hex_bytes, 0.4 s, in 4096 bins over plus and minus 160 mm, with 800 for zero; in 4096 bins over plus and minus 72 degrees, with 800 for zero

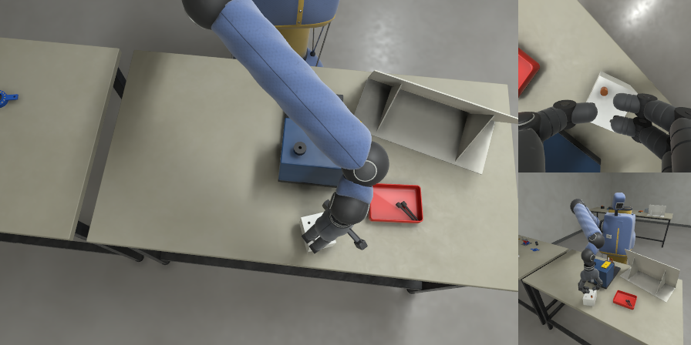R 173 1069 203, 0 100 -1, -82 0 -58, 17, tips 0 -20 159, 15 19 160, -15 19 160. Base. Camera 1192, -1 95 32, 100 1 0

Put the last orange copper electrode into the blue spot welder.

8017FF8A4800800800E36800800800800800800800800800800800800
